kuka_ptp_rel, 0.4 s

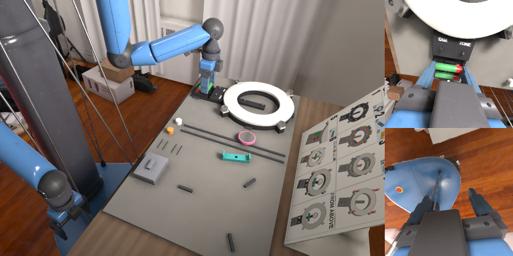R joints -2 -34 86 0 -52 2, 136 -214 554, 0 0 -100, 0 -100 0, 94. L joints 36 -8 118 0 -111 -31, 321 391 811, 0 0 -100, 9 -100 0, 64. Torso joints 659. Base. Camera 658 -408 1393, -32 65 -69, 88 47 3

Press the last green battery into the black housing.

R: PTP_REL {A1 -0.22, A2 0.03, A3 0.03, A4 -0.02, A5 -0.09, A6 0.23}
L: PTP_REL {A1 -0.07, A2 -0.34, A3 -1.03, A4 0.00, A5 1.33, A6 0.07}
L: GRIP(53.8)
